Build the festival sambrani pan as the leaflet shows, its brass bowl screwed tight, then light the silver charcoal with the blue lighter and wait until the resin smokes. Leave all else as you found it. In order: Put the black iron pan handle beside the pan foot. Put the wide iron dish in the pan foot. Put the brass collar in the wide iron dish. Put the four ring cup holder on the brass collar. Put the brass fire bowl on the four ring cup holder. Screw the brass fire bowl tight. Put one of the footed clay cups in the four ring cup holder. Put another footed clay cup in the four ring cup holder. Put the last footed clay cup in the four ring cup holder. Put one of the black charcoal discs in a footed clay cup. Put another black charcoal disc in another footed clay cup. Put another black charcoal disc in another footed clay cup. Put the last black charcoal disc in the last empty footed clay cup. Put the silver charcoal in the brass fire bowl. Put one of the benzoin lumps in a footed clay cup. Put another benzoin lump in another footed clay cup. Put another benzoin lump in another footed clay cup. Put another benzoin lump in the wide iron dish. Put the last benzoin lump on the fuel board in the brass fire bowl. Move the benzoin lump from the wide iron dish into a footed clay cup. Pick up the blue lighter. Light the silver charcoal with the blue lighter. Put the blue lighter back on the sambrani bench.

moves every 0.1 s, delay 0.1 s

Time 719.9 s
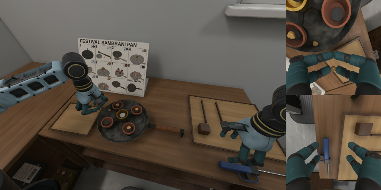C545 R575597286500600501517499599065t519459632i519541631m481541631r481459631e625561231 L447602329500600502433501426000t519507608i519493609m481488609r481513609e385559284 E512545

L518495493
L519496493500499500500
L519497493
L519499493500498500500
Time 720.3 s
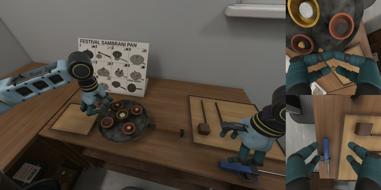C545 R575598286500600501517499599065t519459632i519541631m481541631r481459631e625561231 L454600326501600502434502425000t519507608i519493609m481488609r481513609e388559289 E512545

L519500493
L519500493
L519500493500499500500
L519499493
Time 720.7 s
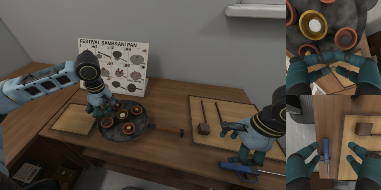C545 R575598286500600501517499599065t519459632i519541631m481541631r481459631e625561231 L460600324501600502435502424000t519507608i519493609m481488609r481513609e391559292 E512545

L519499493500499500500
L519499493
L519499492500498499500
L519500492
